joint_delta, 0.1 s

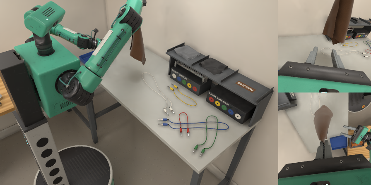R joints 128 -2 -114 50 140 -91 141, 658 71 1296, 1 16 -99, -100 7 1, 2. L joints 80 63 -89 142 13 -56 78, 539 155 1085, 85 -40 -33, -42 -91 1, 42. Torso joints 642. Base. Camera -242 -1069 1891, 49 60 -64, 77 -63 0

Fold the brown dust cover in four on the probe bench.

R501504496505503521560499 L479481507506450455531500 B500500500
